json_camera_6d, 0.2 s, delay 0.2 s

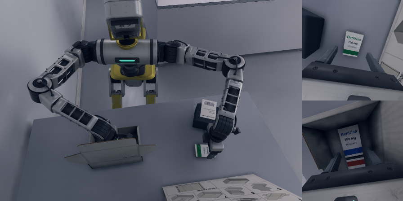R -146 221 873, 19 54 82, 14 81 -56, 73. L 262 211 851, -1 58 82, -5 82 -58, 88. Base. Camera 887, 1 -57 -82
{"right": {"position": [-0.146, 0.221, 0.873], "rotation": [0.971, -0.226, -0.080, 0.143, 0.813, -0.564], "gripper": 0.073}, "left": {"position": [0.262, 0.211, 0.851], "rotation": [0.999, 0.049, -0.018, -0.050, 0.816, -0.575], "gripper": 0.088}, "base": [0.000, 0.000, 0.000]}

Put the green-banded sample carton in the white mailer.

{"right": {"position": [-0.160, 0.164, 0.808], "rotation": [0.971, -0.227, -0.079, 0.144, 0.812, -0.565], "gripper": 0.070}, "left": {"position": [0.261, 0.210, 0.850], "rotation": [0.999, 0.047, -0.019, -0.049, 0.814, -0.578], "gripper": 0.088}, "base": [0.000, 0.000, 0.000]}
